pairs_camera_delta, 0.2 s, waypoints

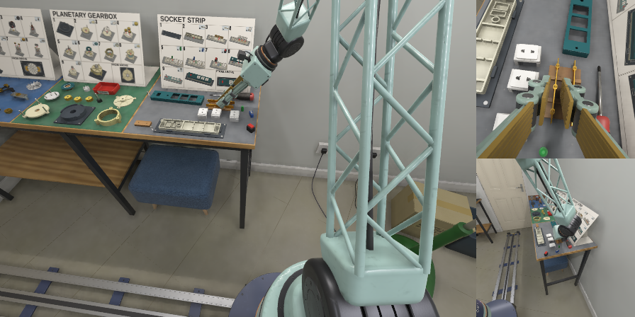R -63 -243 916, -65 42 64, 13 -76 63, 18. Base. Camera 591, 0 -64 -77

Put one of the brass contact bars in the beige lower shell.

position x=+0 y=+0 z=+0 grip=-18 | base forward=+0 left=+0 turn_left=+0.0
